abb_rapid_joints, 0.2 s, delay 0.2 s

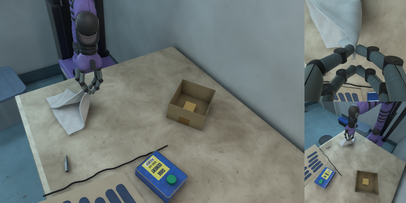R joints -11 3 -29 100 -4 66 -101, 469 -141 151, 15 -14 -98, 9 99 -13, 0, tips 19 -8 148, 18 8 148, -18 6 147, -18 -5 148. Torso joints 260. Camera 1158 -376 801, -55 44 -71, 56 83 8
MoveAbsJ [-11.3,3.4,-28.7,100.4,-3.7,66.1,-101.5], vmax, fine, tool0;
g_MoveTo 0.0;
Set_thumb [19.2,-8.1,147.8];
Set_index [18.4,7.9,147.7];
Set_middle [-18.4,5.9,147.3];
Set_ring [-18.4,-5.0,147.6];
Set_torso [259.9];

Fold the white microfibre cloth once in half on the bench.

MoveAbsJ [-8.4,6.0,-29.5,95.6,2.4,67.2,-109.8], vmax, fine, tool0;
Set_thumb [18.8,4.4,142.2];
Set_index [18.4,-9.2,139.5];
Set_middle [-18.4,-9.5,139.8];
Set_ring [-18.4,10.2,140.2];
